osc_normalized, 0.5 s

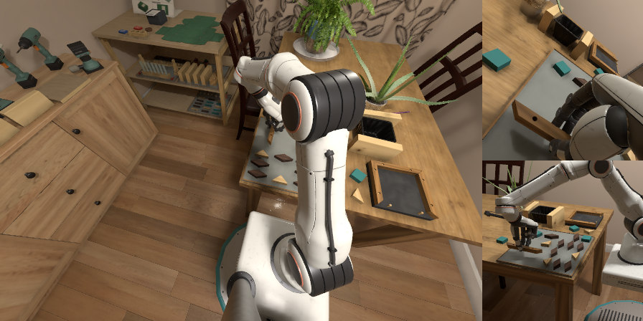R 593 176 71, 0 0 -100, -2 -100 0, 16, tips 21 48 176, 34 85 178, 9 85 178, -14 59 80, -31 59 73. Base. Camera 8 176 668, 50 14 -85, 27 -96 0

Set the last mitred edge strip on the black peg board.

[-0.168, -0.382, 0.081, -0.003, 0.000, -0.268, 0.98, 0.000, 0.000, 0.000, 0.000, 0.000, 0.000, 0.000, 0.000, 0.000, -0.001, 0.009, -0.005, 0.000, 0.000, 0.000, 0.000, 0.000, 0.000]
